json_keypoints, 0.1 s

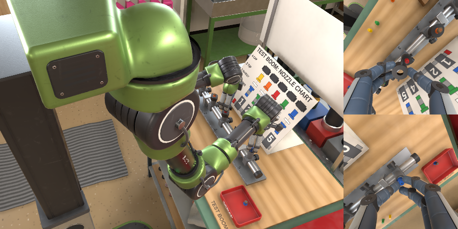R 571 -63 1003, -10 -12 -99, -64 -75 15, 0, tips 0 -9 145, 12 12 147, -12 3 144. L 591 135 1045, 0 0 -100, 86 50 0, 23, tips 0 21 145, 12 -19 146, -12 -20 146. Base. Camera -74 -560 1904, 35 61 -70, 88 -47 3
{"right": {"points": [582.8, -49.2, 1121.9, 577.3, -55.8, 1001.8, 564.4, -70.8, 1004.9], "thumb": [0.0, -9.3, 145.0], "index": [11.5, 12.0, 147.0], "middle": [-11.5, 2.7, 143.8]}, "left": {"points": [591.2, 134.5, 1165.0, 609.2, 145.9, 1045.0, 572.2, 124.4, 1045.0], "thumb": [0.0, 20.6, 144.6], "index": [11.5, -19.0, 145.6], "middle": [-11.5, -19.7, 145.5]}, "base": [0.0, 0.0, 0.000]}

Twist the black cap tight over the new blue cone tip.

{"right": {"points": [582.8, -49.8, 1121.1, 577.2, -56.4, 1001.0, 564.3, -71.4, 1004.0], "thumb": [0.0, -8.3, 145.0], "index": [11.5, 11.0, 147.0], "middle": [-11.5, 2.5, 143.4]}, "left": {"points": [591.2, 134.5, 1165.0, 602.9, 142.2, 1045.0, 578.5, 128.0, 1045.1], "thumb": [0.0, -3.3, 134.6], "index": [11.5, -0.6, 138.5], "middle": [-11.5, 0.4, 137.5]}}
